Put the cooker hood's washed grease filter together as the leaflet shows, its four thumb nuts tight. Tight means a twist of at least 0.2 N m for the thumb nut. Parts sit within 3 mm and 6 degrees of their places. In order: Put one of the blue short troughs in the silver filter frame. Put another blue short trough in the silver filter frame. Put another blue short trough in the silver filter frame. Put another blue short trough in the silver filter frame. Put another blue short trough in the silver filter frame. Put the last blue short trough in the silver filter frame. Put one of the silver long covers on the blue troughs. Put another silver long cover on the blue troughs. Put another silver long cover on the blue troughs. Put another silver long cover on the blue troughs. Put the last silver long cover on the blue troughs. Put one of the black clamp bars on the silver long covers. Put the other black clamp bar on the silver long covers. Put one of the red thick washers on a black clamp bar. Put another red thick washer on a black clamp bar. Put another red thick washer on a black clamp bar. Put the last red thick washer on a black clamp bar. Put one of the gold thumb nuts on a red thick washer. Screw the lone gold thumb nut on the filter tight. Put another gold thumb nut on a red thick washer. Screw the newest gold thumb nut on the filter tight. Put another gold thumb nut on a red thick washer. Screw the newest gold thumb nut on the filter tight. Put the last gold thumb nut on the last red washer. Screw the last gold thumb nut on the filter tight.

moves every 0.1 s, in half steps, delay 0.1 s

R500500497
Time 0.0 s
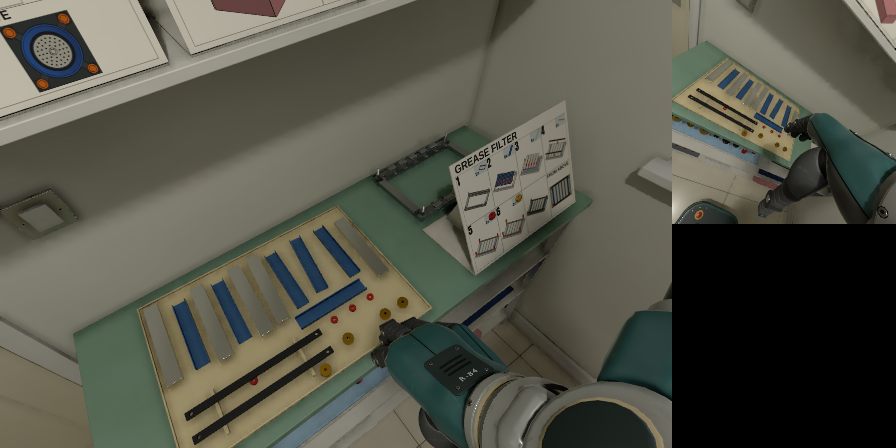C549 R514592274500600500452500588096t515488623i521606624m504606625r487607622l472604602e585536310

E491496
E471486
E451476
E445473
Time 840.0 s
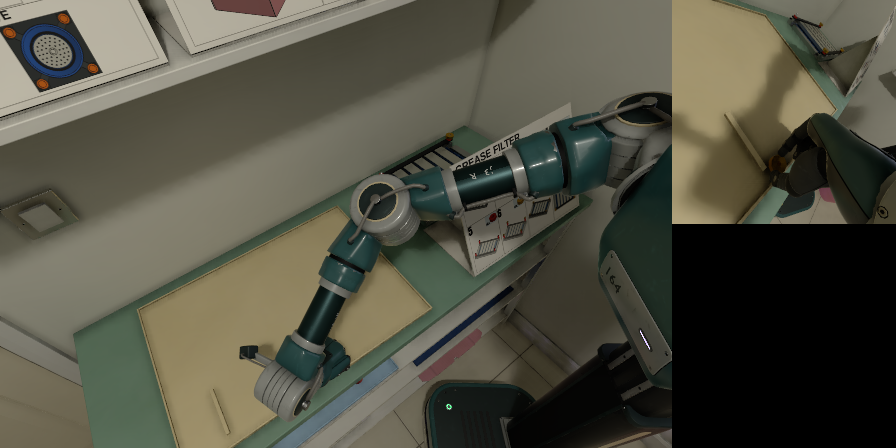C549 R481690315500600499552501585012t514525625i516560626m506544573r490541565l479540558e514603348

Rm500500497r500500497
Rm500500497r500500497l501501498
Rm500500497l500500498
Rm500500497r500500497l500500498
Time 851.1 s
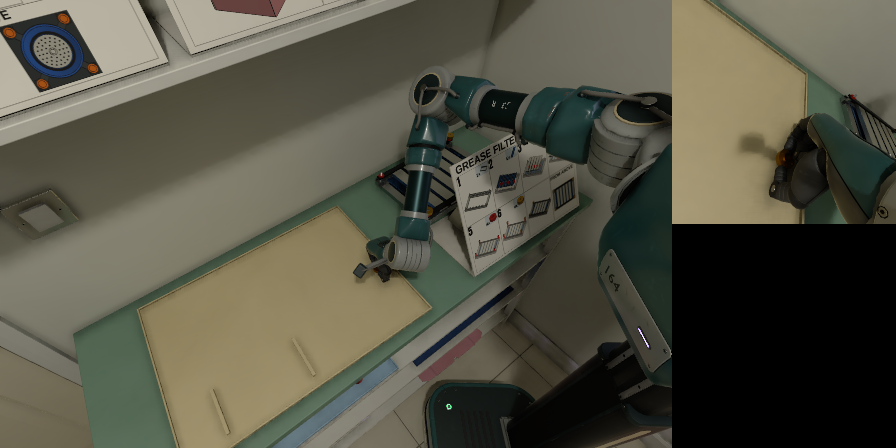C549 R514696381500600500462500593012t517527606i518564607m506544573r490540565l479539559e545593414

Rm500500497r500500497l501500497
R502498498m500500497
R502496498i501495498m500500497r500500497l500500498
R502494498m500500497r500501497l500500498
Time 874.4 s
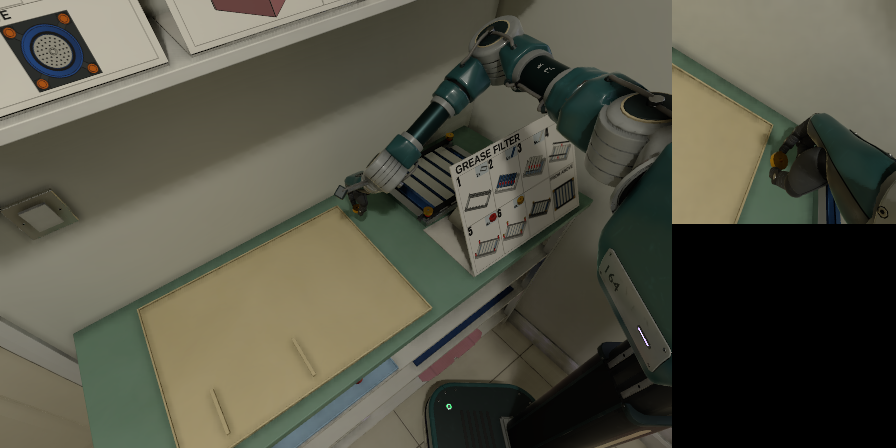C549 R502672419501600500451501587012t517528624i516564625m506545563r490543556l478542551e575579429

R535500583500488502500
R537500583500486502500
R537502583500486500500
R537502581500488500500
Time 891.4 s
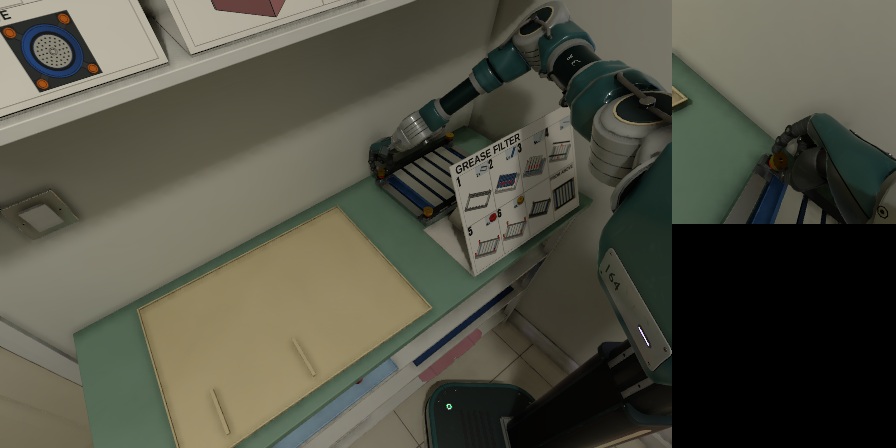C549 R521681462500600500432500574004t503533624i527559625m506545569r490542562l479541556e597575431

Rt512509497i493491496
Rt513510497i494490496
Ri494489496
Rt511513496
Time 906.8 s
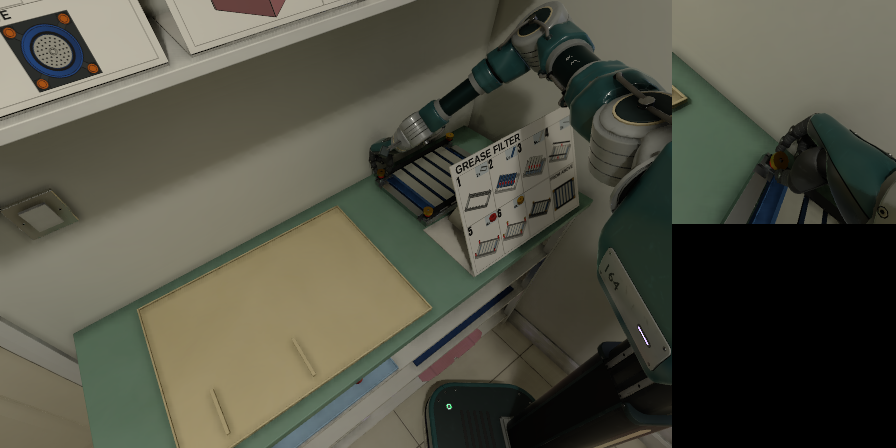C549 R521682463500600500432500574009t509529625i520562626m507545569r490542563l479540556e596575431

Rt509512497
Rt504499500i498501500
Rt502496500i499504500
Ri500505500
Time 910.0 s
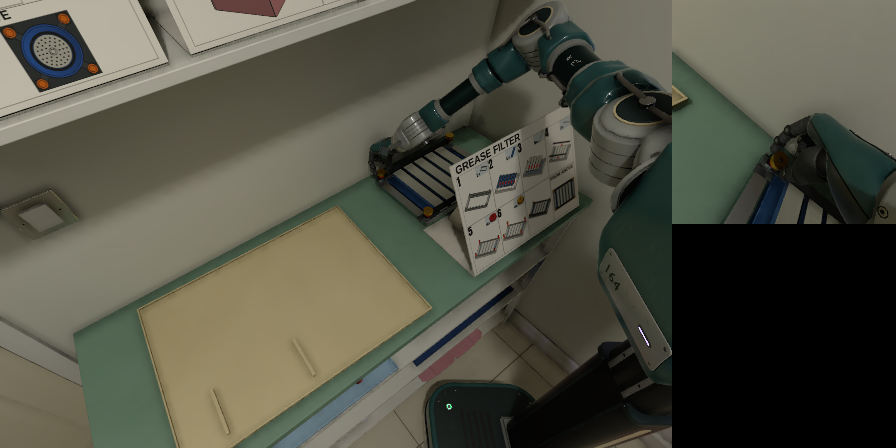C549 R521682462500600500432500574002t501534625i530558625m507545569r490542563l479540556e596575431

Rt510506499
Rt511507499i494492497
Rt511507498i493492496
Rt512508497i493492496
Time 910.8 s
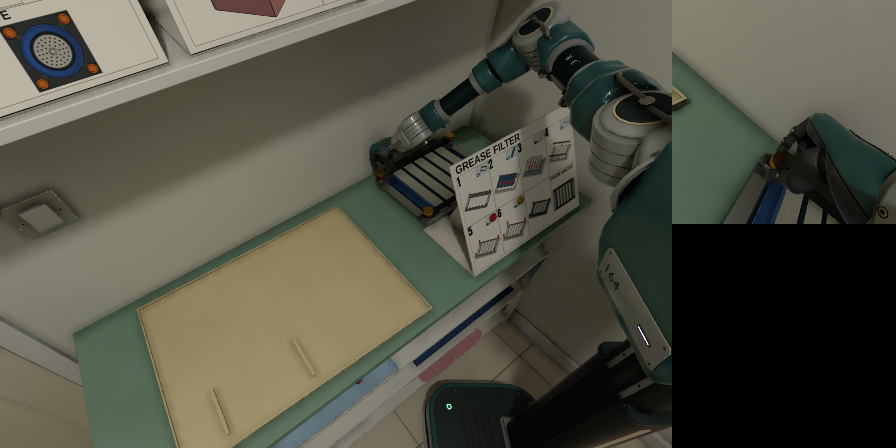C549 R521682463500600500432500574010t513529625i518563626m507545569r490542563l479540556e596575431

Rt503498500i498502500
Rt501495500i498505500
Rt500495500i500505500
Rt494498500i505502500
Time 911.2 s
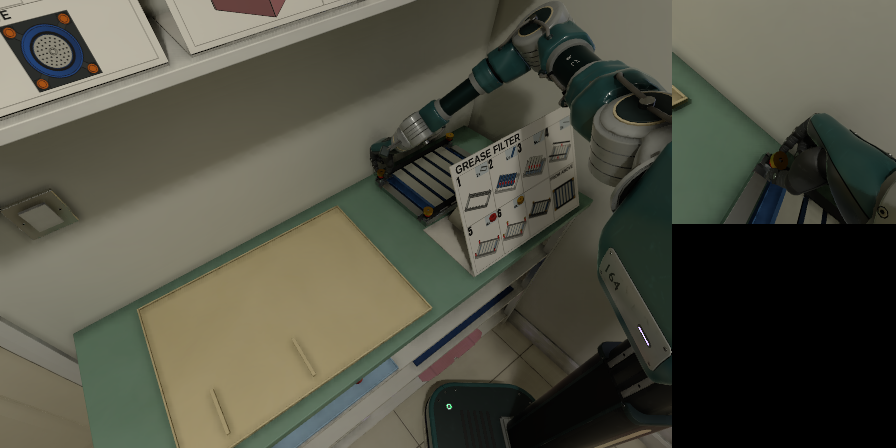C549 R521682462500600500432500574015t516526625i515567626m507545569r490542563l479540556e596575431

R502500498t488502500i512498500
Rt484506500i515494500
Rt488508499i512492499
Rt496509499i504492499
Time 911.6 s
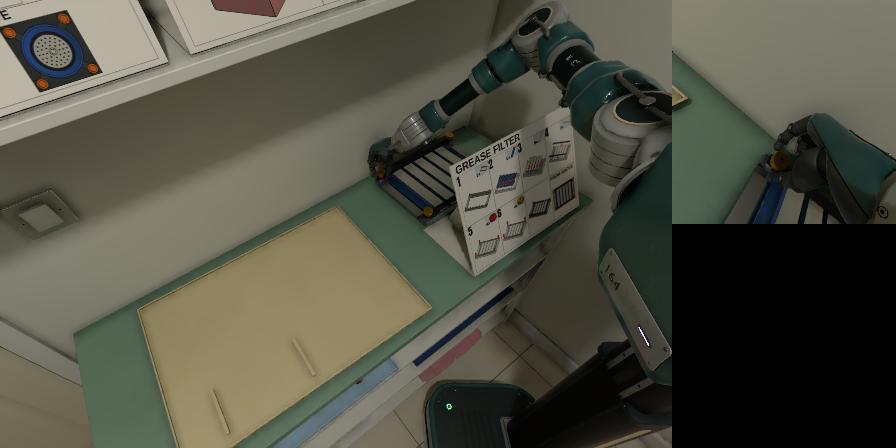C549 R521682462500600500432500574012t502527626i529564626m507545569r490542563l479540556e596575431

Rt504511499i496490498
Rt509512499i493488497
Rt510507500i494492498
hold
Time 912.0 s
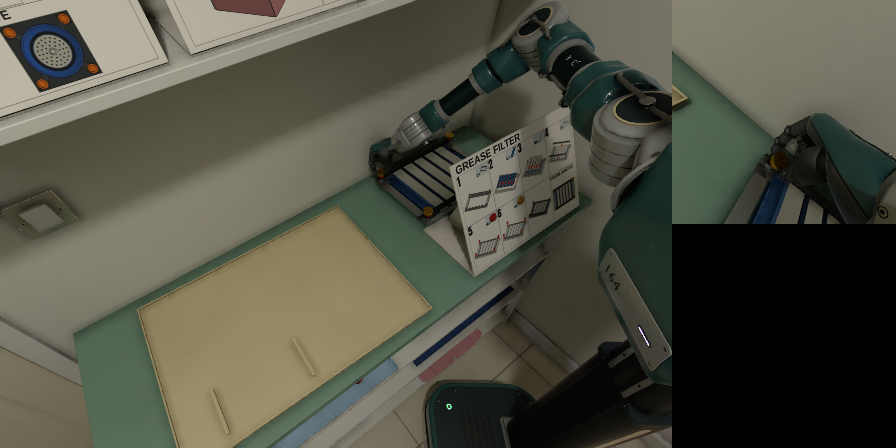C549 R521682462500600500432500574001t501535625i529557625m507545569r490542563l479540556e596575431

Rt510506499i495493497
Rt510507498i494493496
Rt511507498i493493497
Rt512508498i493492497
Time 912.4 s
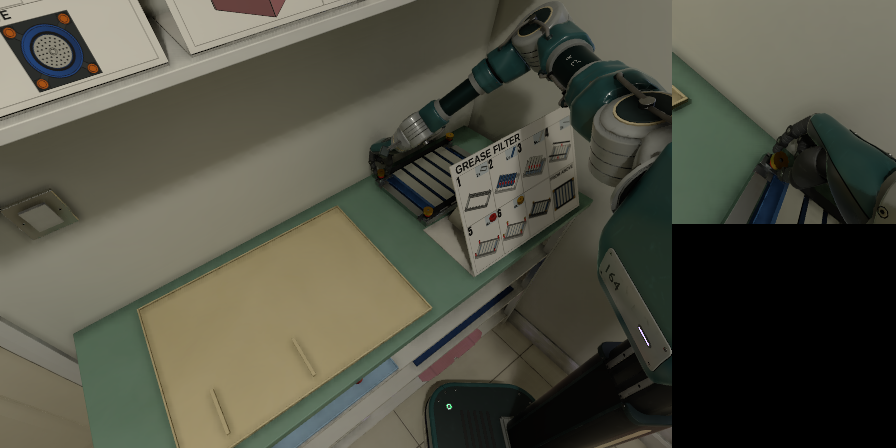C549 R521682462500600500432500574005t505532625i525560626m507545569r490542563l479540556e596575431

Rt512509497i494491497
Rt511511497i495490497
hold
Rt504500500i498501500
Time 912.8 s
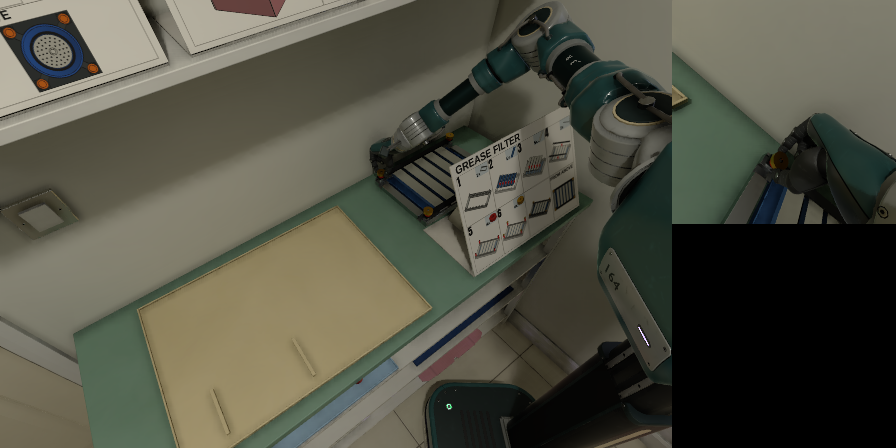C549 R521682462500600500432500574011t514528625i516563626m507545569r490542563l479540556e596575431

Rt502497500i499504500
Rt501496499i499505499
Rt497497499i503503499
Rt490500500i509500500
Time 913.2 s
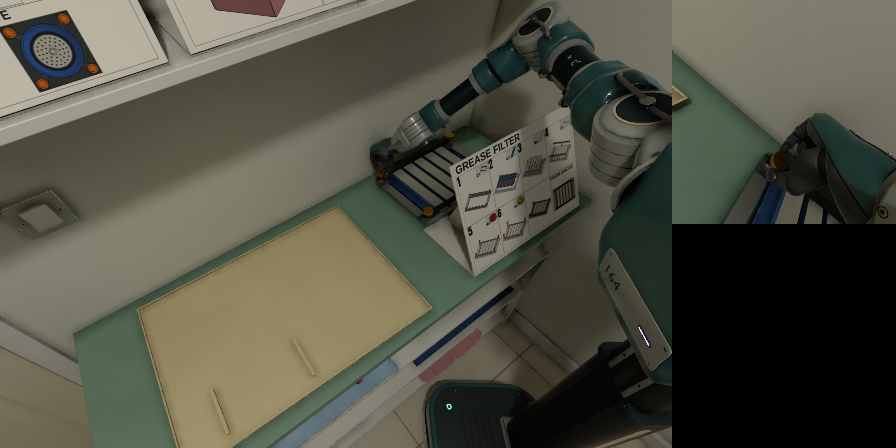C549 R521682462500600500432500574016t516525625i515567625m507545569r490542563l479540556e596575431

Rt485504500i514496500
Rt485508500i514493500
Rt492509500i507492500
Rt502510500i500490499
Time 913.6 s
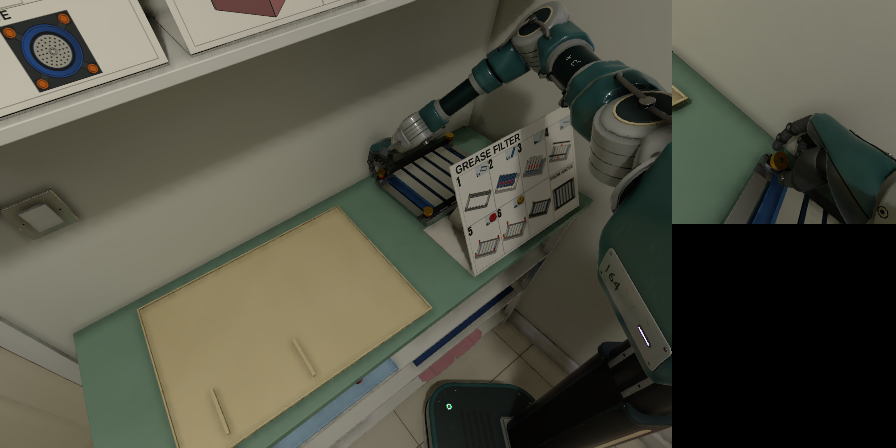C549 R521682462500600500432500574010t499529625i530563626m507545569r490542563l479540556e596575431

Rt509512499i494488497
Rt509511499i493489497
Rt510506499i494492497
Rt510506499
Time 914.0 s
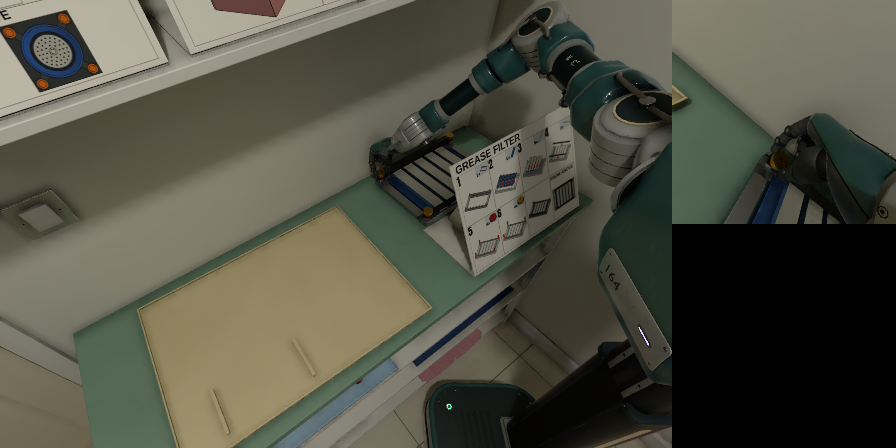C549 R521682462500600500432500574001t501535625i528558626m507545569r490542563l479540556e596575431

Rt511506499i494493497
Rt512507498i494493497
Rt512508498i493492497
Rt513509497i494491496
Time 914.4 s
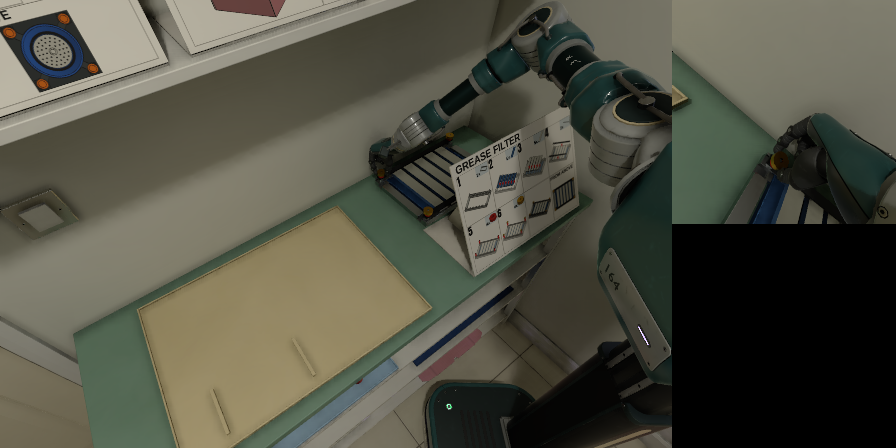C549 R521682462500600500432500574007t505531625i524561626m507545569r490542563l479540556e596575431

Rt512511497i494490496
Rt511512497
Ri498489497
Rt503499499i498502500
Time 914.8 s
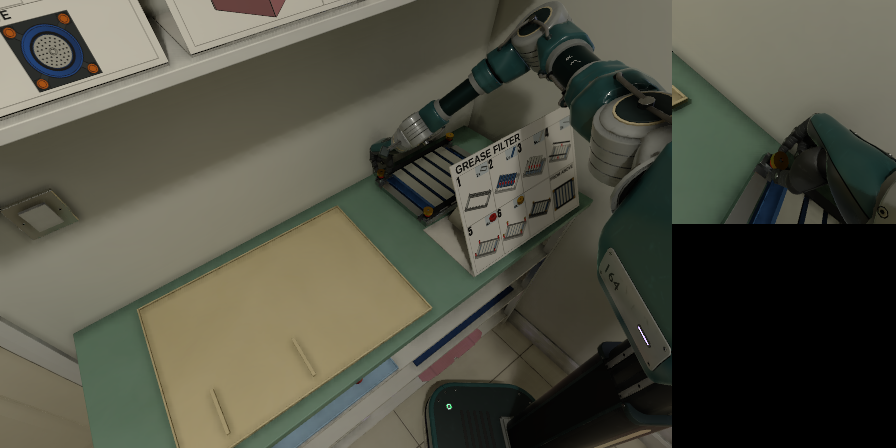C549 R521682462500600500432500574011t514528625i516564626m507545569r490542563l479540556e596575431

Rt502496499i499504500
Rt500496500i501504500
Rt493499500i506502500
Rt487503500i513497500
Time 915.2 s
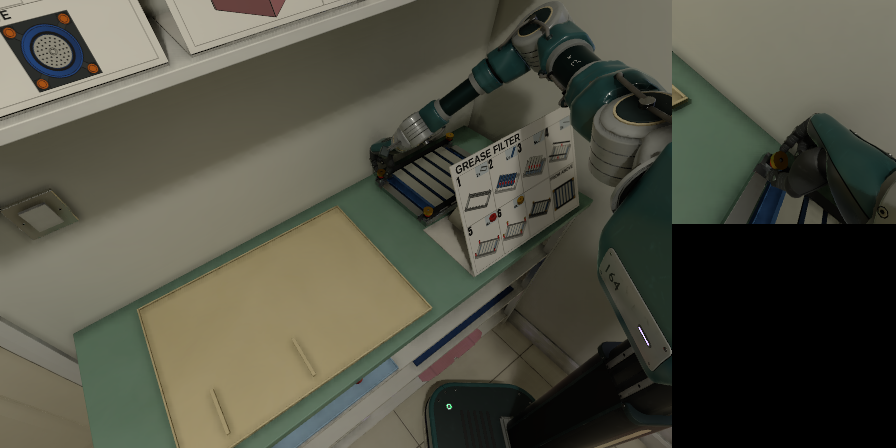C549 R521682462500600500432500574017t516524625i515568626m507545569r490542563l479540556e596575431

Rt484507500i515493500
Rt489508500i510492500
Rt498509500i502491499
Rt506512499i495489497
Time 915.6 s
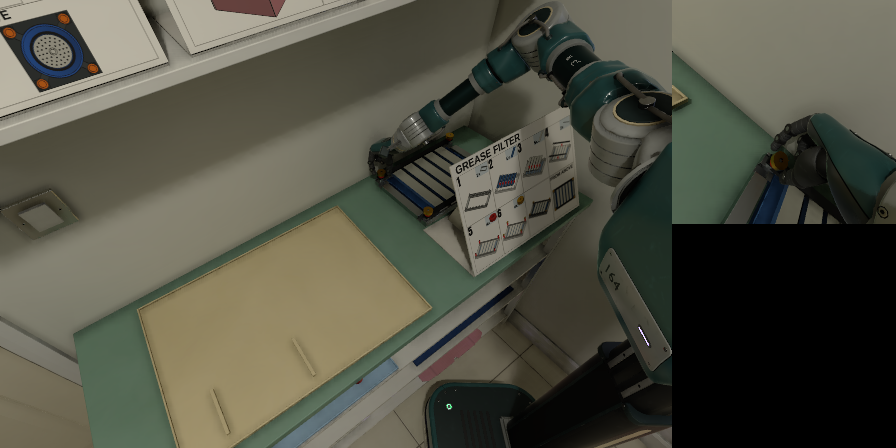C549 R521682462500600500432500574007t499530625i531561626m507545569r490542563l479540556e596575431

Rt509512499i493489497
Rt510507499i494492497
Rt511506499
Rt511507499i495492497
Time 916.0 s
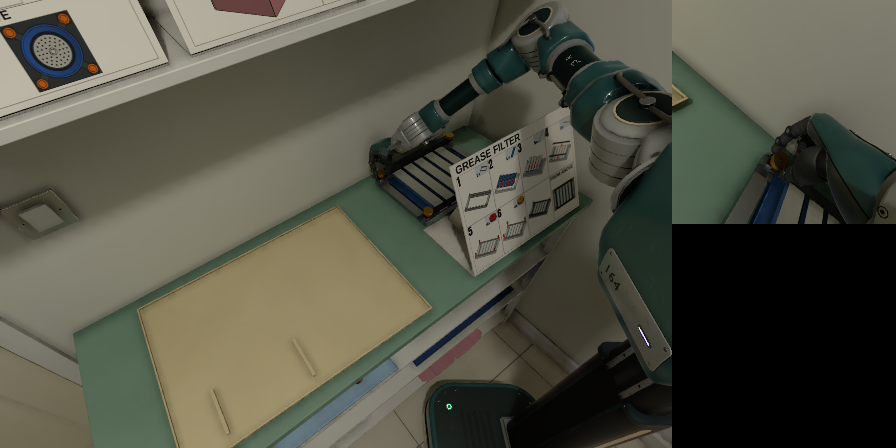C549 R521682462500600500432500574003t502533625i528559626m507545569r490542563l479540556e596575431

Rt511508498i494492496
Rt511508498i493492497
Rt511509497i493491496
Rt511510497i494490497
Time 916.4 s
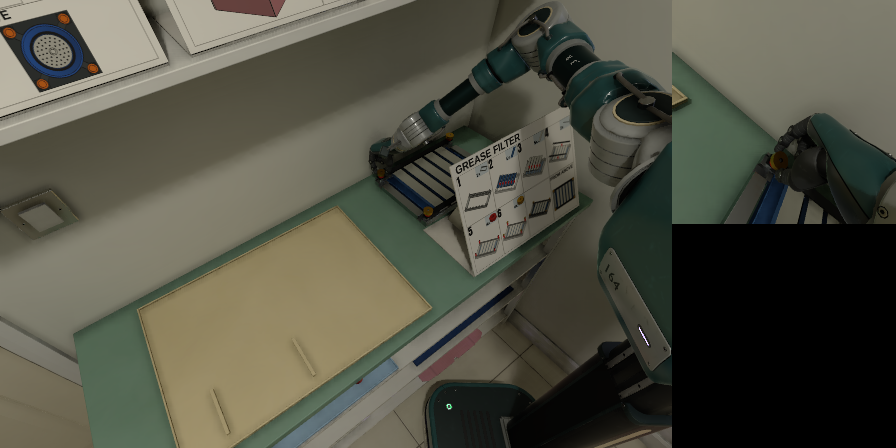C549 R521682462500600500432500574008t508530625i522562626m507545569r490542563l479540556e596575431

Rt510511497i496490497
hold
Rt503499500i498501500
Rt501496500i498504500
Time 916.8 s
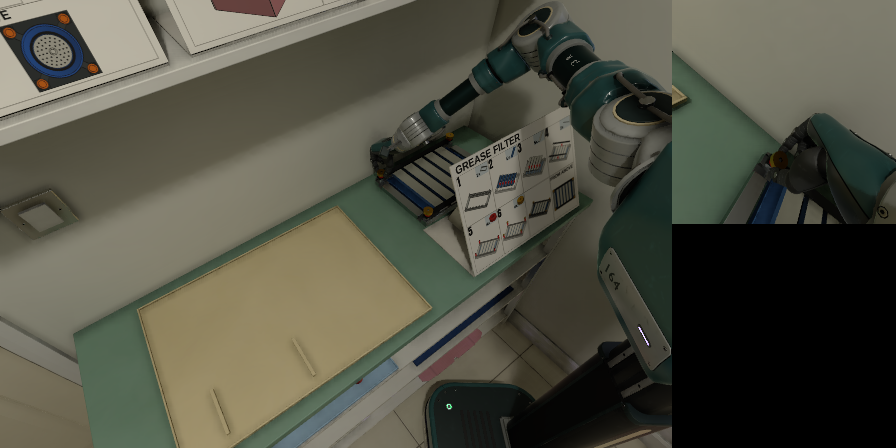C549 R521682463500600500432500574010t516529625i516564626m507545569r490542563l479540556e596575431

Rt500495499i499504499
Rt496497499i504503499
Rt489501500i511500500
Rt484506500i514495500
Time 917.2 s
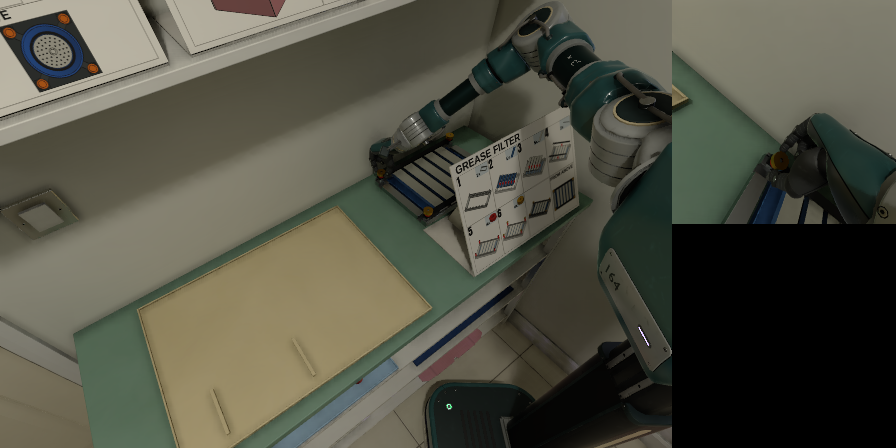C549 R521682462500600500432500574017t514524624i517568625m507545569r490542563l479540556e596575431

R502500498t486508500i513492500
Rt494509500i505492500
Rt503510500i498490499
Rt509512499i493488497
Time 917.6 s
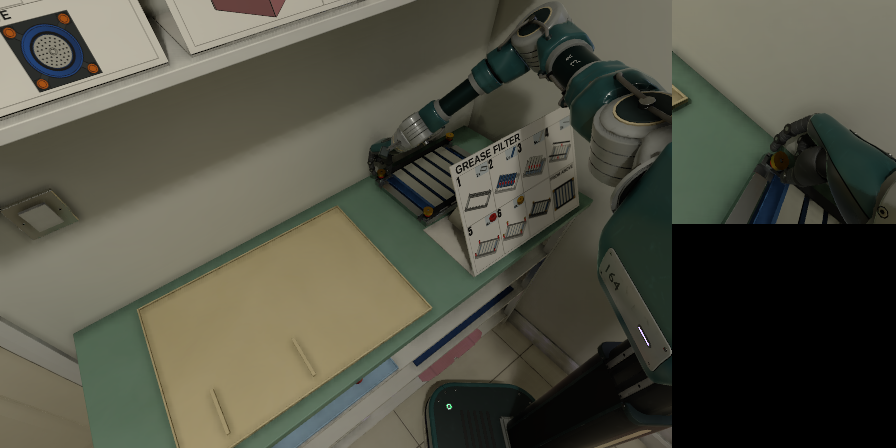C549 R521682462500600500432500574005t499532625i531560626m507545569r490542563l479540556e596575431

Rt511507500i495491498
Ri495493497
Rt510506499i495493497
Rt510507498i494493496
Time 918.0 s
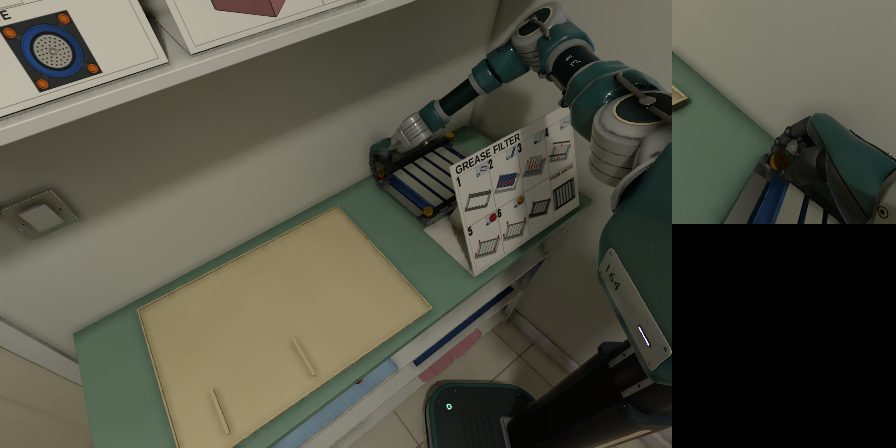C549 R521682462500600500432500574003t503534625i528558626m507545569r490542563l479540556e596575431

Rt511507498i493493497
Rt512508497i493492496
Rt512509497i494492497
Rt511511497i495490497
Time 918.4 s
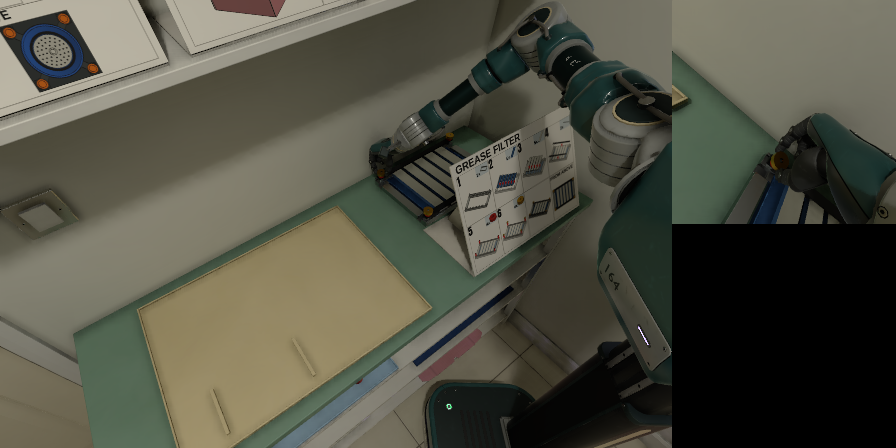C549 R521682462500600500432500574009t508530625i521562626m507545569r490542563l479540556e596575431

Rt509512497
Rt504500500i497501500
Rt503498500i499503500
Rt502496500i499505500
